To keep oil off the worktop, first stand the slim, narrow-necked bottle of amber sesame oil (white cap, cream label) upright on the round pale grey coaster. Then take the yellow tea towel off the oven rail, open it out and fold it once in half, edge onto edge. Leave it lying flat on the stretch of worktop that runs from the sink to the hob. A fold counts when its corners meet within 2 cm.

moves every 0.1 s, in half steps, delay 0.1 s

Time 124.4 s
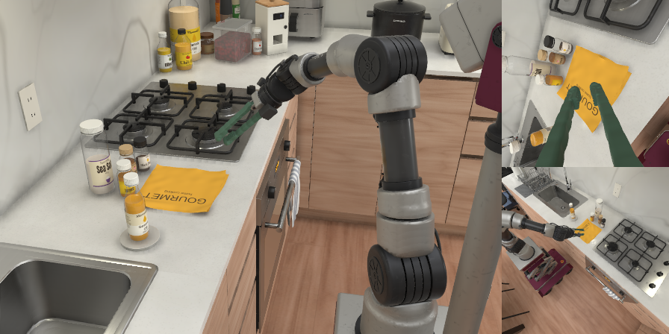C530 R478655560431572509565556551016e568578482

R506512513527446479500
R506512513529446478500
R507514515529446478500e440532541
R507514515530446480500e425532533
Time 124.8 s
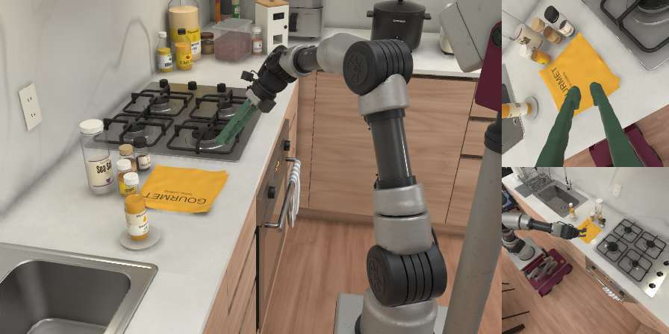C530 R478658563443582500545532584016e562582490

R505514515530444480500e422534525
R507512515529446478500e422534522
R507512515530446477500e421534515
R505512515529446478500e423534511
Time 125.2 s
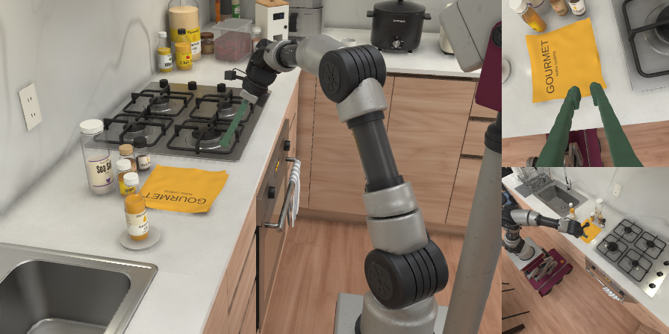C530 R479661566458591498509506599016e550586492

R506514516529446478500e423538508
R506516516526444481500e423540508
R506520513521444482500e424544510
R506524513517444483500e426548516
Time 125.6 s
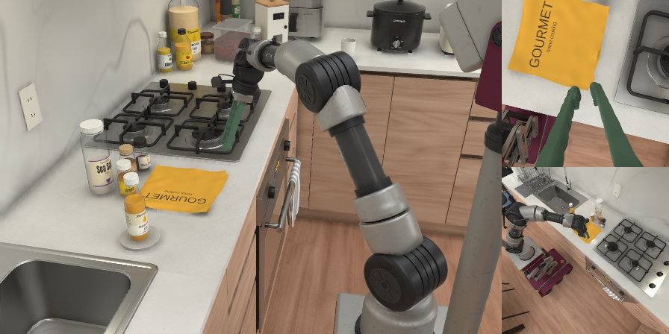C530 R480665570472596501467489594016e539591492

R506528510513444484500e428556520
R505530509510444487500e429560522
R505532509505444488500e429568524
R506532510504444486500e430572526
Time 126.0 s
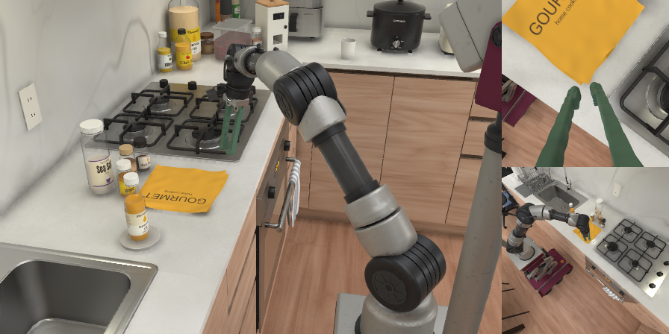C530 R480671572483599499430489571016e528599494

R505534509505444485500e433572523
R505532509507444486500e438570519
R505530509505448488500e446568520
R505528509504454489500e455564518
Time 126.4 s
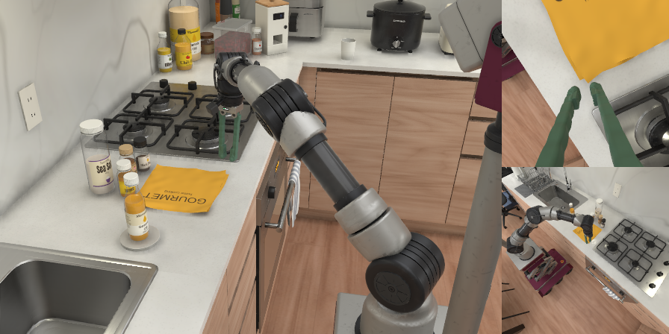C530 R480679575495600498407496536016e518608496

R505524506504462489500e467552517
R506512500503478495500e479536515
R506500500502492499500
hold
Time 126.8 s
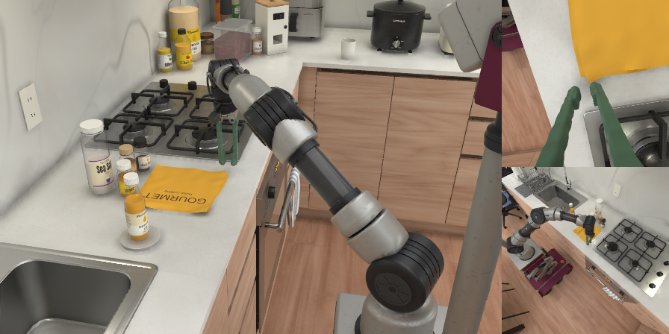C530 R481682575501600499402501518016e515611496

hold
R506510500
R508518501501502502500
R508522501
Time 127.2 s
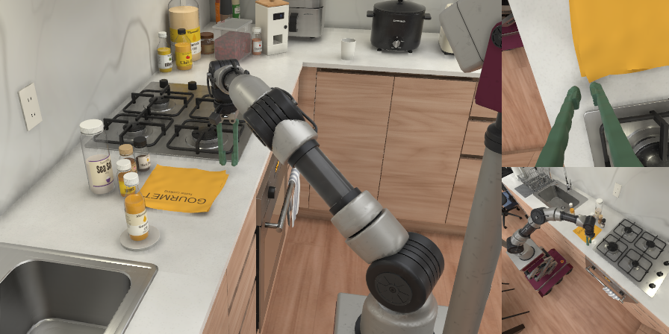C530 R481684576500600500402500518016e515611496

R507520499501502502500
R506518500
R503514500
R504512499
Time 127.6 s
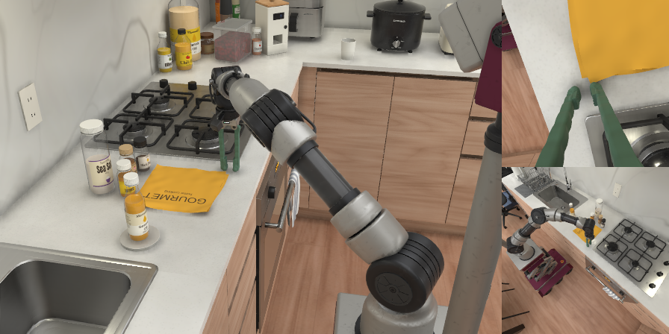C530 R482688576500600500402500519016e514612496

R503512497
hold
R503512497
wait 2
R503502497
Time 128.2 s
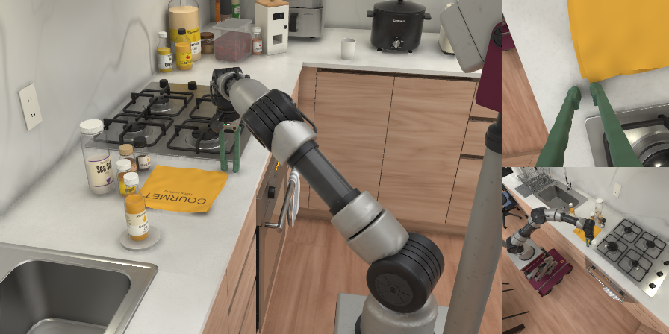C530 R482688576499600500402499519016e514612496

R503492497
R505484496
R506482492
R506490489
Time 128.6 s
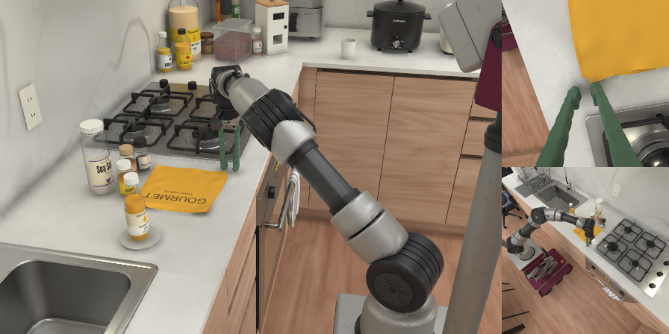C530 R482686576500600500402500519016e515611495

R505500488
R503506492
R503510497
R504514499
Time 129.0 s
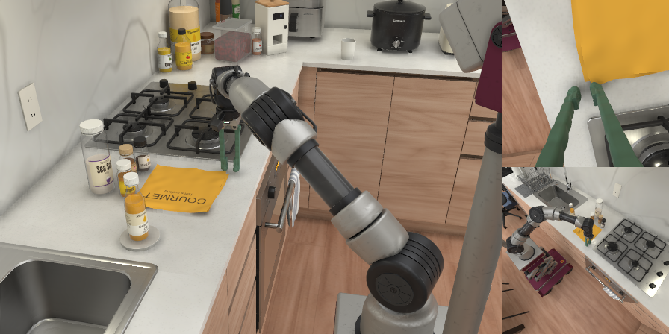C530 R482687574500600500402500519016e514610493

R503512497
R503508497
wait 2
R504508499
R507508496
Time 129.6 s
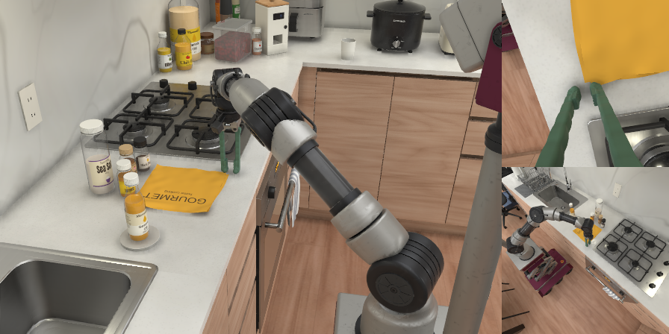C530 R482688574499600500402499519016e514610493

R510508497
R513508497
R513508497
R513508497
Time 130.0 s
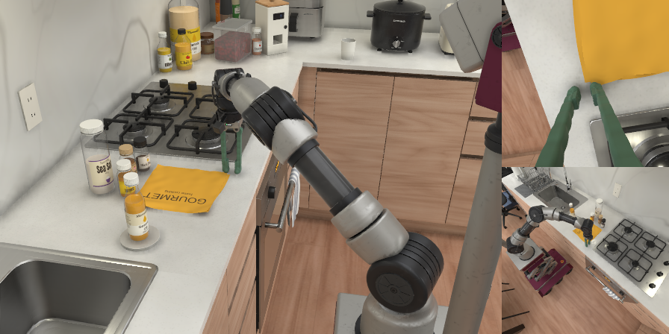C530 R483688574499600500402499519016e515609493

R513508497
R516508497
R515508495
R510508497
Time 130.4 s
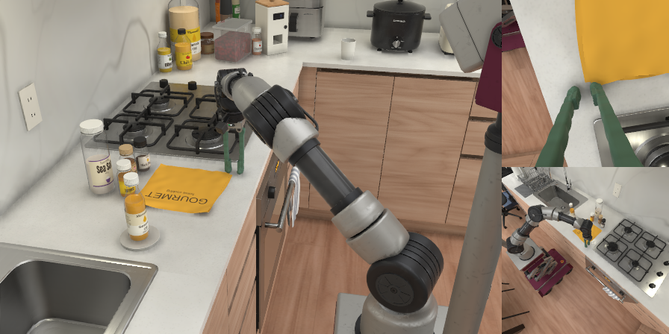C530 R485688573499600500402499519016e515608492

hold
hold
R506498498
R504488499
R503480500
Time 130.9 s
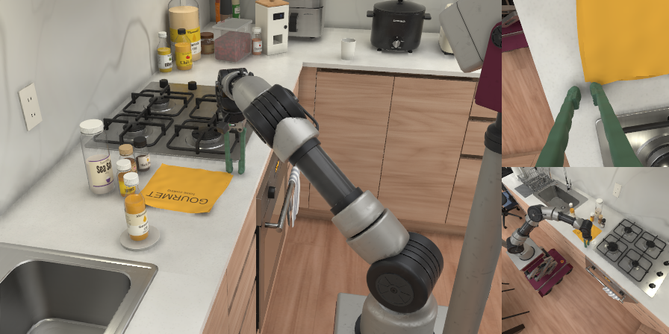C530 R486687573500600500402500519016e515608492

R503474500
R501472502
R498472504
R500482503
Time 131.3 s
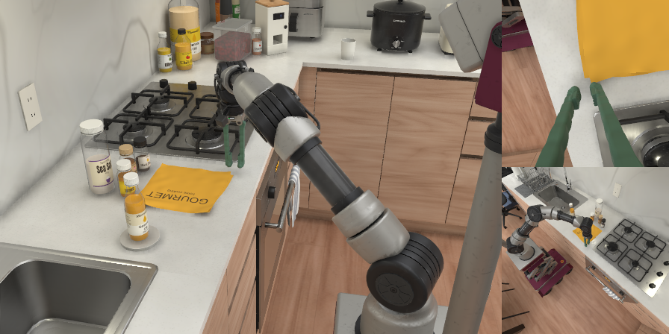C530 R485681574500600500402500519016e516607493

hold
hold
R507510499
R510522499
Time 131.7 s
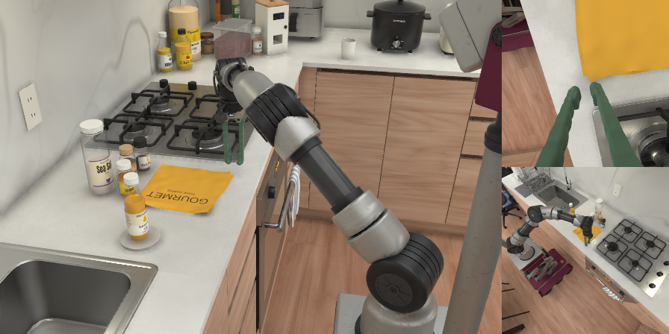C530 R485682574500600500402500519016e516608493

R508524501500498500500
R507518499
R506514498
R504512499
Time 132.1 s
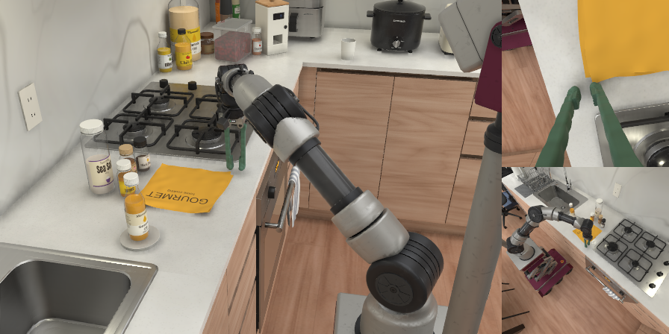C530 R486686574500600500402500518016e515608493

R502510499
R502510499
R503506497
R504504499
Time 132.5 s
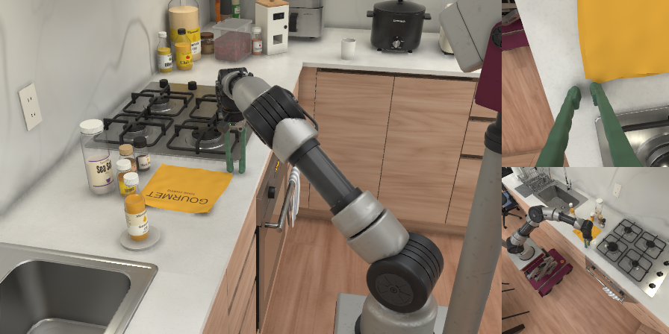C530 R486688574500600500402500518016e515609493

R507504499
R510504497
R515504495
R515504495
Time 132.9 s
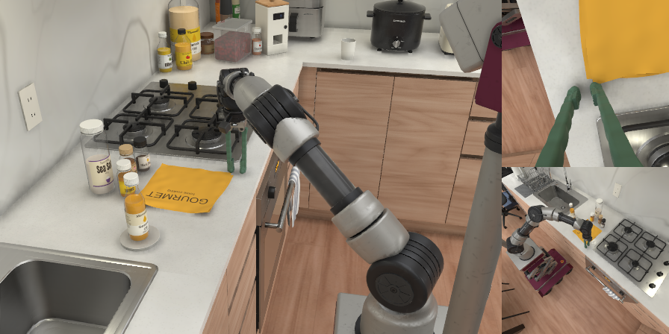C530 R487688574499600500402499518016e516608492

R513504497
R513504497
hold
hold
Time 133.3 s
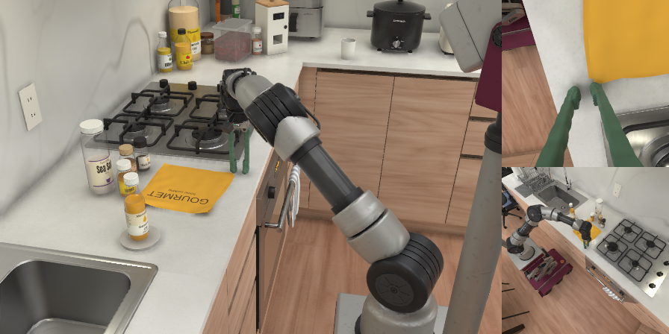C530 R489688574499600500402499518016e516607492

hold
R504494499
R504484499
R504478499
R506474498
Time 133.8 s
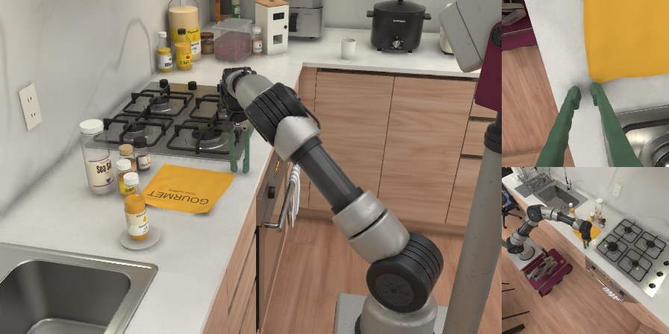C530 R489686574500600500402500518016e516606492

R506468495
R508458491
R511450488
R514448488
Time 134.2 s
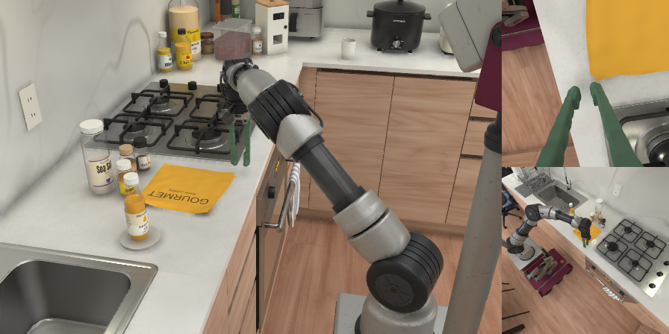C530 R490678572500600500402500518016e518603490

R512454490e487512500
R511464491e483518504
R506480495
hold
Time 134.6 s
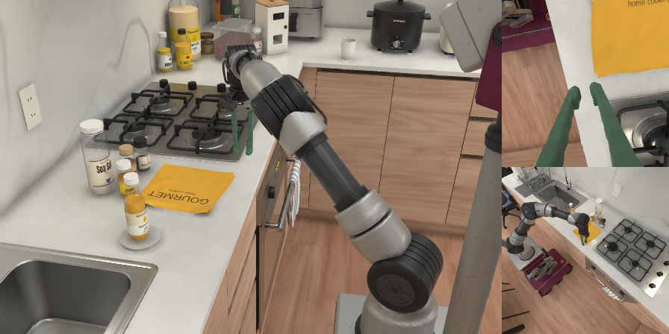C530 R492669570500600500402500518016e519601488

hold
hold
R514484485500500500511
R528468471500500500529
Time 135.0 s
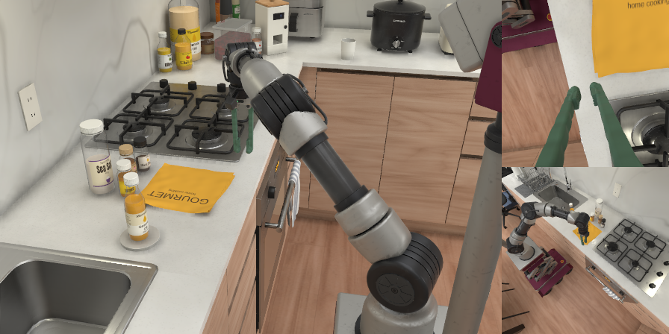C530 R492668569500600500402500518022e520600487

R537454460
R541450459500500500518
R544448457
R543450455499502498511e494488466
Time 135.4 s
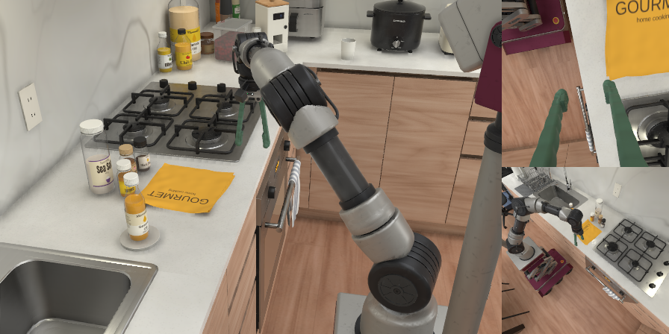C530 R502657559499600500402499518066e526590477

R534458463e486498475
R522470473e488502486
R515484487e484512500
R509494495500500500500
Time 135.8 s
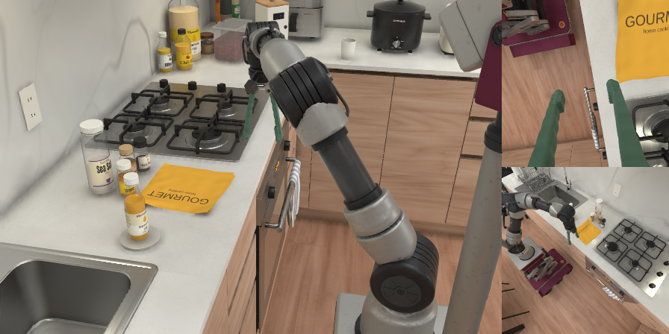C530 R506652555500600500402500519070e528586471

hold
hold
R503498500
hold
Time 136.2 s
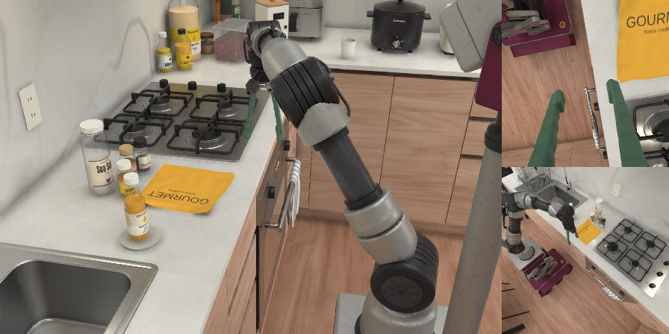C530 R506652555500600500402500519070e528586471

hold
hold
hold
hold
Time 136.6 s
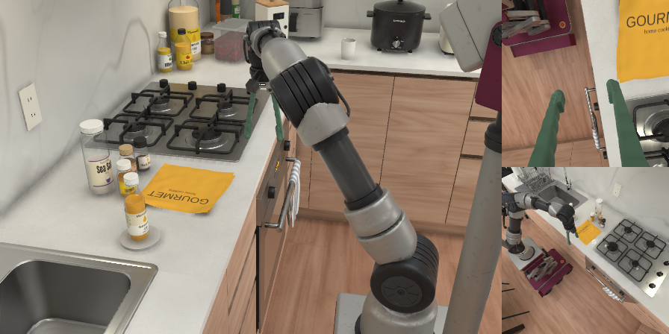C530 R506652555500600500402500519070e528587471

hold
hold
hold
hold
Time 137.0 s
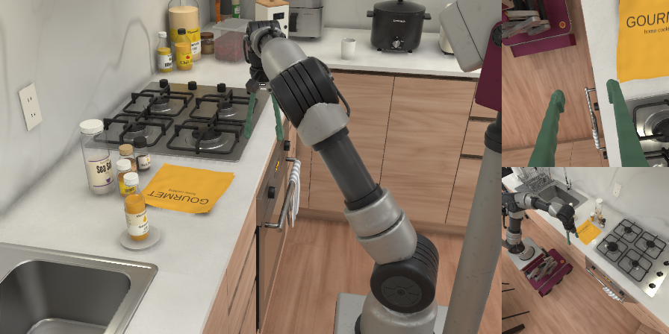C530 R506652555500600500402500519070e528587471

done
